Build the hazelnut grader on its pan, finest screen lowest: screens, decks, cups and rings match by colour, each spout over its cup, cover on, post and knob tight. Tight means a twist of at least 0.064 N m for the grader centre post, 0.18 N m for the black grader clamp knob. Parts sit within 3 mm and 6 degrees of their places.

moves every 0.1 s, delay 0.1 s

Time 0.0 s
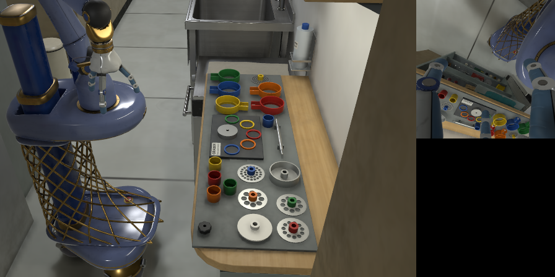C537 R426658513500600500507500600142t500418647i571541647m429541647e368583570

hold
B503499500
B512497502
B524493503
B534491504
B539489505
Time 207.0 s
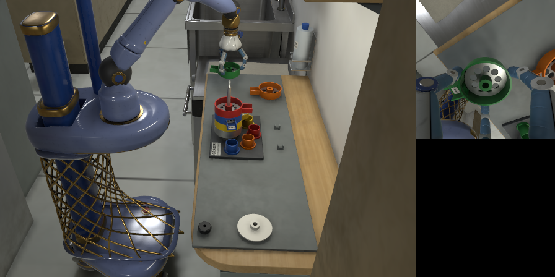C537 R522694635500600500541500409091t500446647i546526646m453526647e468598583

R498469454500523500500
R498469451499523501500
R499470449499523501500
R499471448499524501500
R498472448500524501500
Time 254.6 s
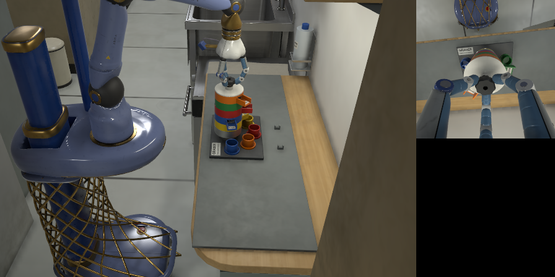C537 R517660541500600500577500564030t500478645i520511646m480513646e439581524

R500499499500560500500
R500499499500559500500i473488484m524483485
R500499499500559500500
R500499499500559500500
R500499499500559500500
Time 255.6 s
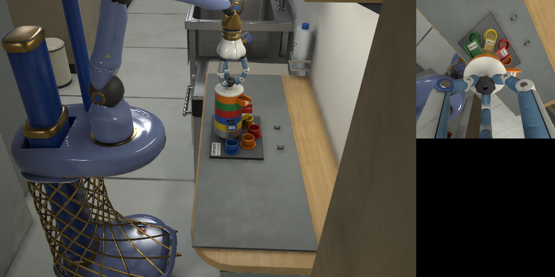C537 R517660541500600500513500401030t500477646i520511646m480512646e439581527

R499499499500560500500
R500499499500559500500
R499499500500559500500i473489485
R499499500500559500500
R499499500500544500500
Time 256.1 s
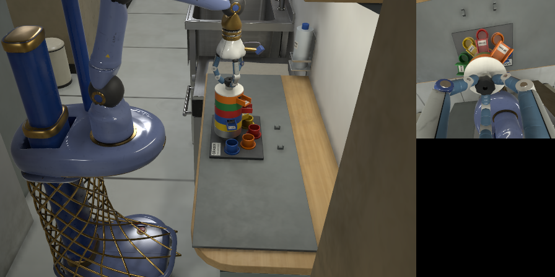C537 R517660541500600500420500440030t500477646i519511646m480512646e439581527

R500499500499522500500
hold
R500499500500500500500
hold
Rt500518491i475488486m524484486
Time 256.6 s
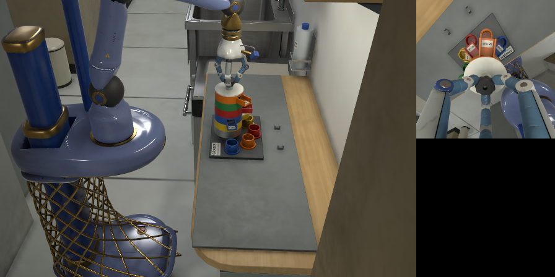C537 R517660541500600500406500466030t500478646i519512646m480512646e439581528

Rt500509496i487494494m512492494
Rt500499500i500500501m501500500
R499499500500499500500i501501500m499500500
R499499500500498500500t500499500i501501500m499501500
R499500500500495500500t500499499i501501499m499501499
R500500500500490500500t500497500i502502500m498502500
R500499500500476500500t500494500i505503500m496503500
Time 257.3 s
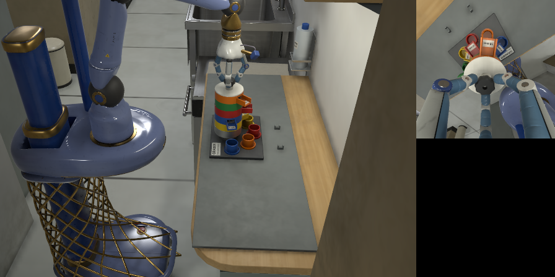C537 R517660541500600500409500459036t500474646i522513646m477514646e438581528

R500499500500457500500t500494500m496502500
R500500500500444500500t500496500i504502500
R500500500500441500500
R500500500500441500500t500500501
R500499500500441500500
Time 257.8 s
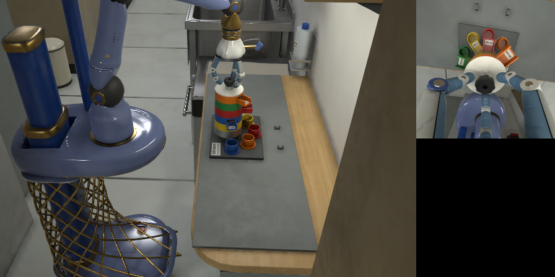C537 R517659541500600500478500403046t500468646i527516646m473516646e439581527

R501500500500440500500
R501500500500440500500
R500500500500440500500
R500499500500440500500
R500499500500440500500
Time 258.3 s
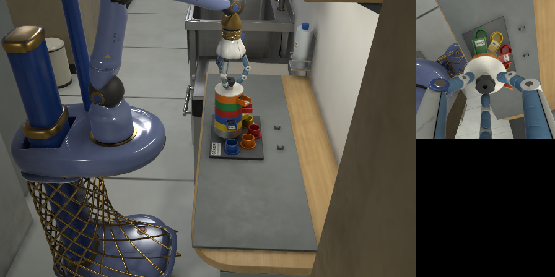C537 R517659541500600500575500434046t500469647i527516646m473516646e439581526

R501499500500441500500e502501494
R500499500500441500500
R500500499500441500500
R499500500500441500500
R500500500500440500500
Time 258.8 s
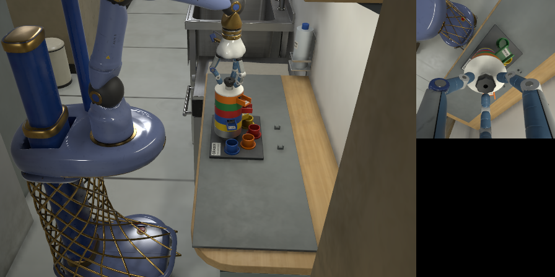C537 R517659541500600500594500534046t500469647i527516646m473516646e439581524

R500500500500440500500
R500500500500440500500
R500500500499441500500
R500500500499441500500
R500500500500440500500e502501492
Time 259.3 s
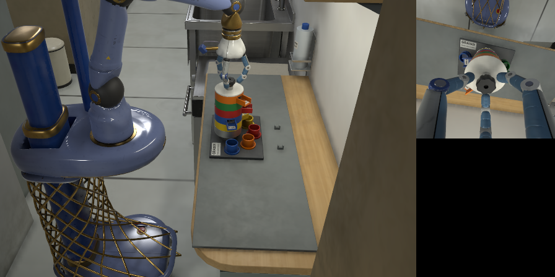C537 R518659541500600500515500599046t500469647i527516646m473516646e440581523

R500499500500440500500
R500499499500441500500
R499499501500441500500
R499500500500440500500
R500500500500441500500
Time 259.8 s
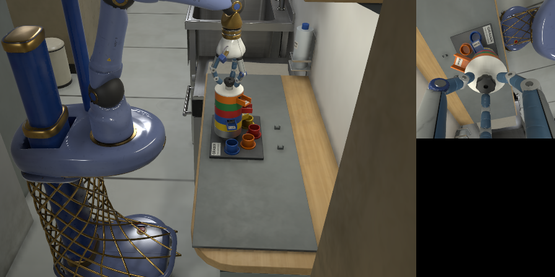C537 R518659541500600500420500560046t500469647i527516646m473516646e440582520

R500500500500440500500
R500500500500441500500e503502488
R499500499500455500500
R500500499500478500500
hold
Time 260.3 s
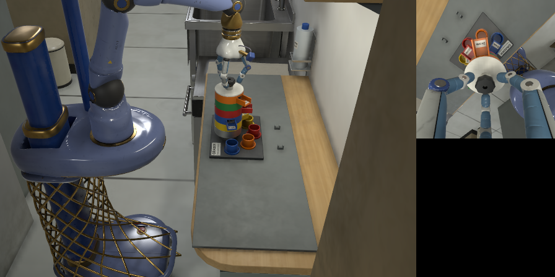C537 R517659541500600500402500481046t500469647i527516646m473516646e441583515

hold
Rt500501500
R500499500500501500500t500505500i497497500m503498500
R500500500500502500500t500505500
R500500500500504500500t500505500i497498500m503498500
R500500500500505500500t500505500i496498500m503498500
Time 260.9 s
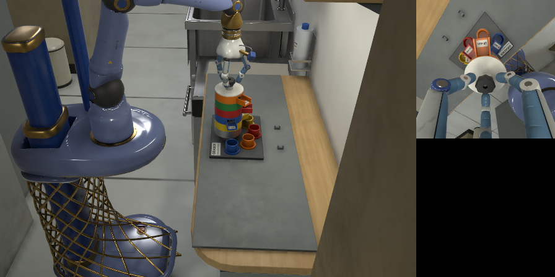C537 R517659541500600500401500483040t500473647i525514646m475514646e442583515

R500500500500510500500t500505500i496498500m503498500
R500500500500517500500t500503500m504498500
R500500500500533500500t500500499i496498500m499500500
R499500499500549500500t500503499i499500500m501499500
R499500500500557500500t500511496i489494495m510494495
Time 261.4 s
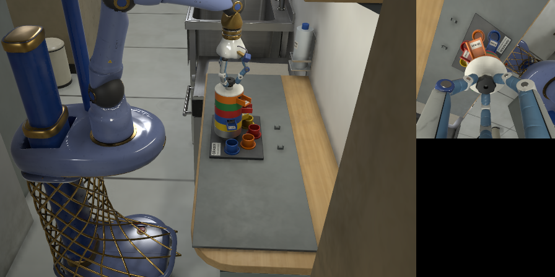C537 R518659541500600500402500521034t500475647i521512647m477513647e441582518

R500500501500559500500t500519492i480489489m521488489
R500500501500559500500t500523489i474486484m526484484
R500499501500559500500m524484486
R500499501500559500500
R501499501500559500500i474488485
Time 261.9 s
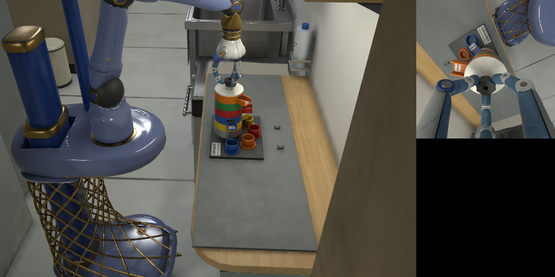C537 R517660541500600500470500595029t500479646i520510646m480513645e440581522

R501499501500560500500
R501499500500559500500
R501499500500559500500
R501499500500559500500
R501499500500559500500
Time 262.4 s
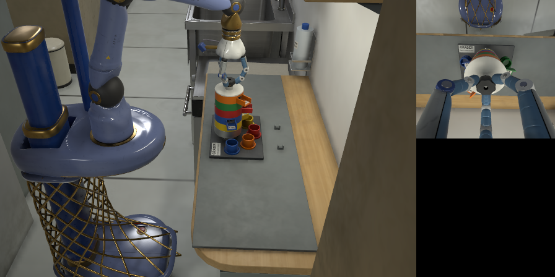C537 R517660541500600500569500572029t500479646i520510646m480513645e440581524

R501498500500559500500
R501498499500559499500i474489485m523483486
R501499499500559499500
R501499499500559500500
R501499499500559500500
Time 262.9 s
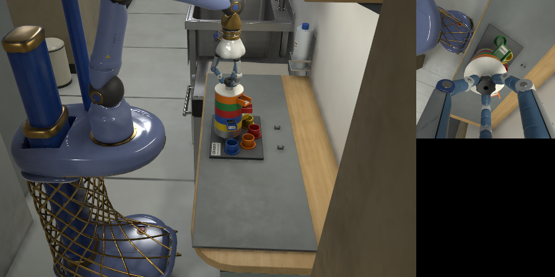C537 R517660542500600500597500475029t500479646i520510646m479513646e439581526

R501499499500560500500
R500499498500559499500
R500499498500559500500t500521490i474490486m523483486
R500499498500559500500
R500499498500560500500
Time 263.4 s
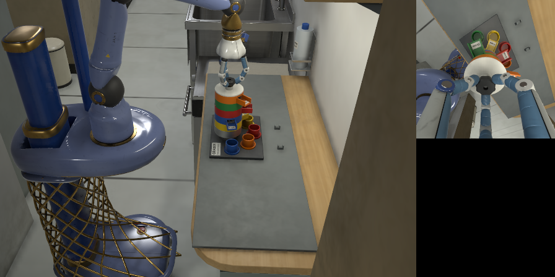C537 R517660542500600501525501403029t500478646i520510645m479512646e439581527

R499499499499559500500e499500499
R499499499499559500500
R499499499500559500500
R498499499500560500500
R499499500500555500500
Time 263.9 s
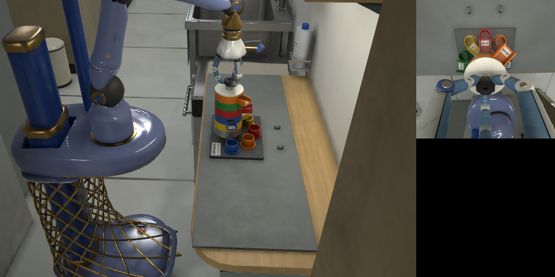C537 R518660541500600500428500431029t500478646i519511645m478512646e439581528

R499499500500535500500
R499499500500514500500
hold
R499499501
Rt500516493i481492490m519487490
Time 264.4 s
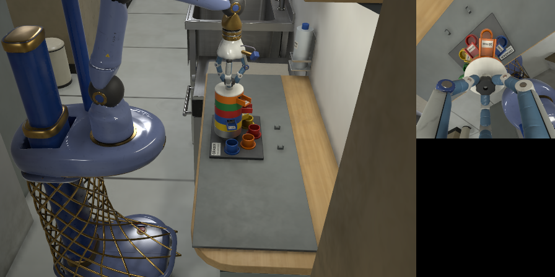C537 R518660541500600500406500467029t500478646i519511646m478512646e439581528

Rt500506498i493497497m507495497
R499499501500499500500t500499500i501500500m499500500
R499499501500498500500t500499500i501501500m499501500
R499500501500496500500t500498500i501501500m499501500
R499500500500493500500i501501500m498501500
R499500500500486500500t500494499i504503500m495503500
R499500500500468500500t500492499i506504500
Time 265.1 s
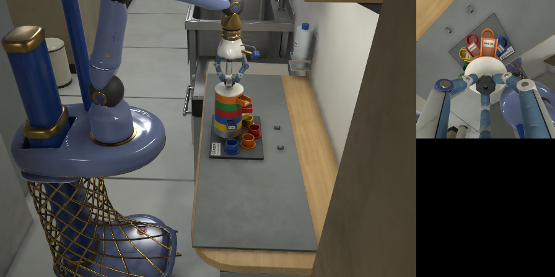C537 R517660542500600500408500460036t500475647i522512646m476513646e438581528

R500500500500451500500t500492499i505503500m498502500
R500499499500443500500t500497500
R500499499500441500500
R500500500500440500500
R500500500500440500500
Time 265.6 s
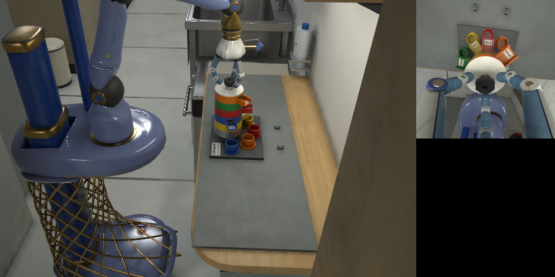C537 R517660541500600500475500403047t500468646i527515646m473516646e439581527

R500500500500440500500
R500500500500440500500
R500500500500440500500e502501494
R501500500500440500500
R500499499500441500500
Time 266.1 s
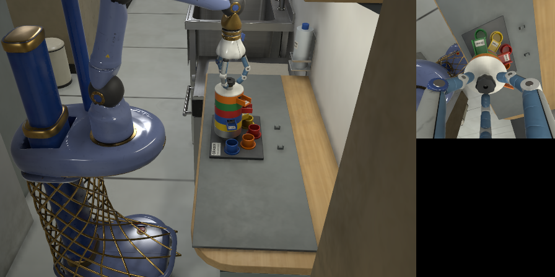C537 R517660541500600500573500432047t500468646i527515646m473516646e439581525

R500499500500440500500
R500500500500441500500
R500500500500441500500
R500500500500440500500
R500500500500440500500
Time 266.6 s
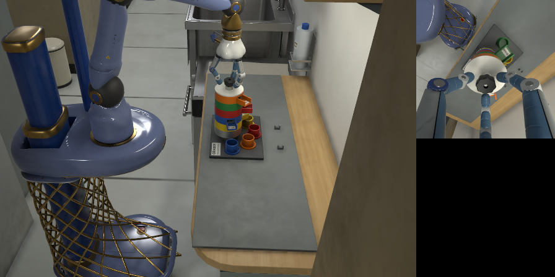C537 R517660541500600500595500532047t500468646i527515646m473516646e439581524

R500500500500441500500
R500500501500440500500
R500499500500441500500
R500499500500441500500e502501493
R500500500500440500500
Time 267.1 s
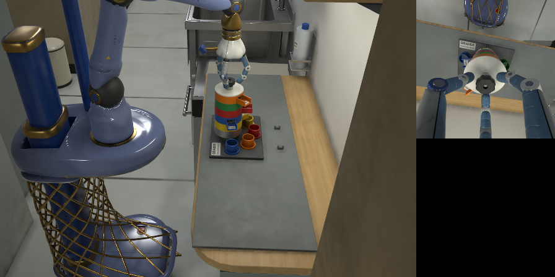C537 R518660541500600500517500599047t500468646i527515646m473516646e440581522

R500500500499441500500
R500500500499441500500
R500500500500441500500
R500500499500440500500
R500500500500440500500
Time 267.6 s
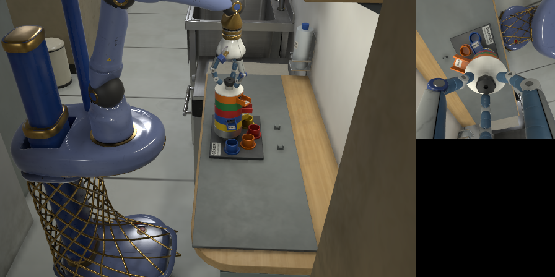C537 R518660541500600500422500562047t500468646i527515646m473516646e441582519

R500500500500440500500e502502489
R500500500500444500500
R500500500500464500500
R500500500500486500500
R500500500
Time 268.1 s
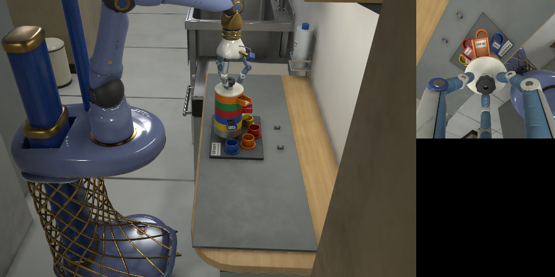C537 R518660542500600499402500482047t500468646i527515646m473516646e442583515

hold
Rt500502500i498499500m502499500
R499499500500501500500t500504500i496498500m504498500
R500499500500502500500
R500500500500504500500t500504500i497498500m504498500
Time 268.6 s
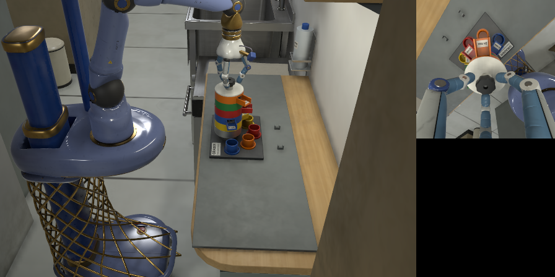C537 R517660542500600499402500482041t500471646i524514646m476514646e442583516

R500500500500506500500t500504500i497498500m504498500
R500500500500510500500t500504500i497498500m503498500
R500499500500517500500t500504500i497498500m504498500
R500500500500533500500t500504500i499500500m499500500
R500500499500549500500t500500501i499500500m501498500
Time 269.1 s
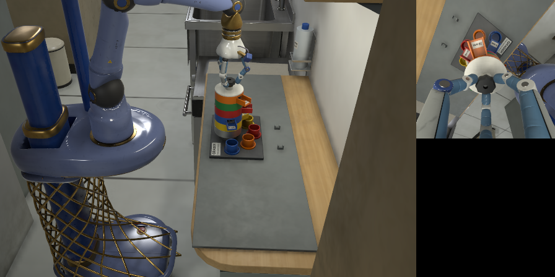C537 R518660542500600500401500512034t500476646i522512647m479514647e441582517

R500500500500557500500t500507497i489494495m511492495
R500500500500559500500t500515493i479488489m521486488
R500500500500559500500t500521489i474485484m527483483
R500499499500559500500i475486486m525483484
R500499499500559500500
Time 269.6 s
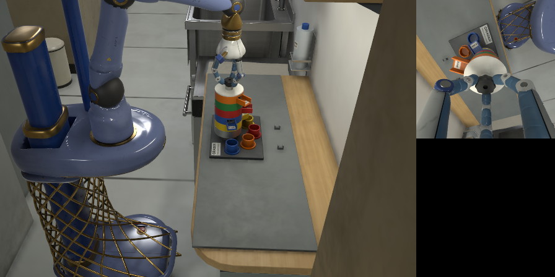C537 R518660541500600500460500591030t500477646i519511645m481513646e440581521

R500499500500560500500i476486486
R500498500500559500500
R500498500500559500500
R500499500500560500500
R499499500500559500500
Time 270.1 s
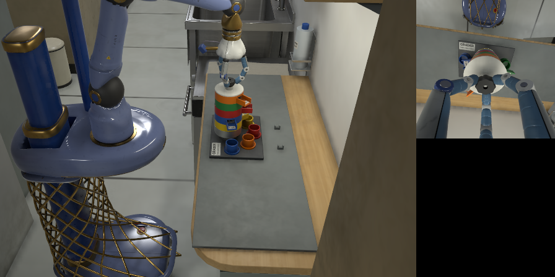C537 R518660541500600500561500579030t500477646i519511645m481513646e440581524

R500499499500559500500
R500499500500560500500
R500499500500560500500
R500499500500559500500
R499499500500559500500
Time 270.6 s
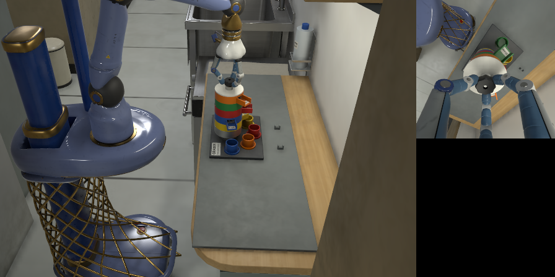C537 R517660541500600500599500485030t500477646i519511645m481513646e439581526

R499499500500559500500i477486486m524482484
R499499500500560500500
R500499500500559500500
R500499500500559500500
R500499500500559500500
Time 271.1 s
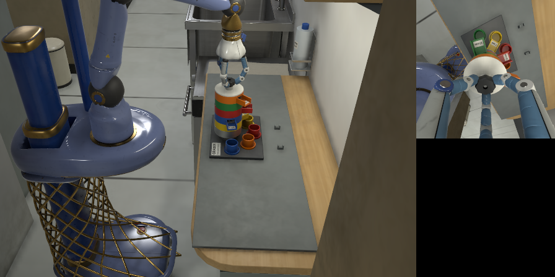C537 R517660541500600500535500406030t500477646i519511645m481513646e439581527

R499499500500559500500
R499499500500560500500
R500498500500559500500e500500498
R500498500500559500500
R500499500500560500500
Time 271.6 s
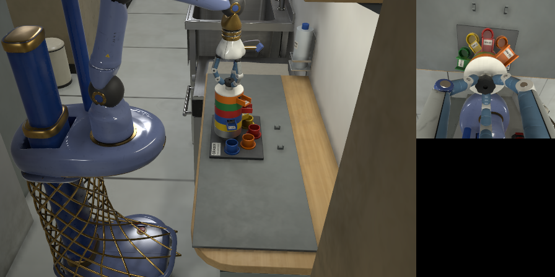C537 R517660541500600500435500424030t500477646i519511645m480513646e439581527

R500499500500555500500
R500499500500535500500
R500499500500514500500
Rt500518492i480488489m520483487
Rt500514494i485490493m516486491
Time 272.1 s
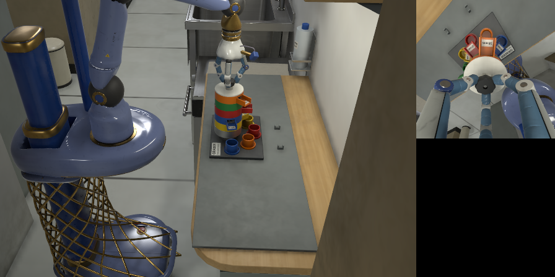C537 R517660542500600500405500468030t500477646i519511645m480513646e439581528

hold
hold
Ri485490492
R500498500
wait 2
Rt500511495i489492494m513489493
R500499500500499500500t500504498i496497498m504496498
R500499500500498500500t500499500i501500500m499500500
R501499500500497500500t500499500i501501500m499501500
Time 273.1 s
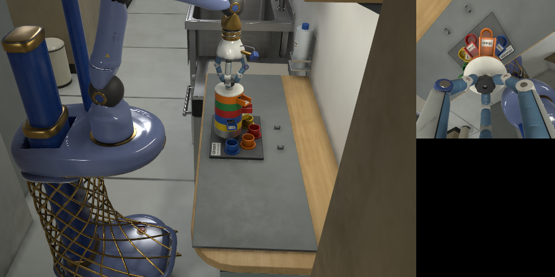C537 R517660542500600500406500466032t500475646i520512646m479513646e439581528

R501499500500493500500t500498500i502501500m499501500
R500499499500486500500t500498500i502501500m498501500
R500500499500468500500t500495500i505502500m495502500
R500500500500451500500i505502500
R500500501500442500500t500496500
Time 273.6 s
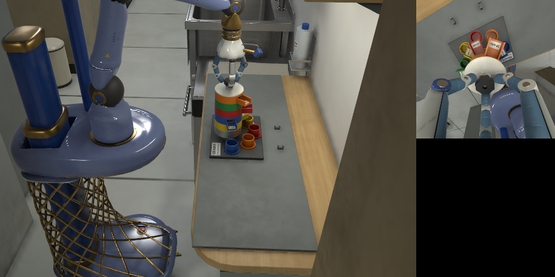C537 R517660541500600500430500429042t500471646i525514646m474515647e439581528

R499500500500440500500
R499500500500439500500
R500499500500439500500
R500499500500439500500
R500500499500439500500
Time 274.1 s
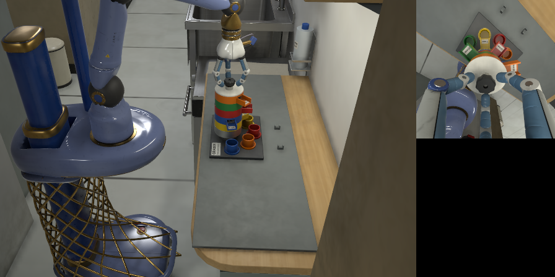C537 R517660541500600500530500405046t500469646i527515646m473516647e439581527

R500500499500439500500
R500500500500439501500
R500500500500440501500e503501494
R501499500500440500500
R501499500501439500500
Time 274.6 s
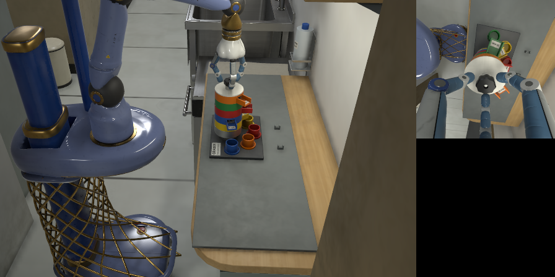C537 R517660541500600500598500483046t500469646i527515646m473516647e439581525

R500500501500439500500
R500500500500440500500
R500500499500440500500
R500499499500440500500
R500499500500439500500
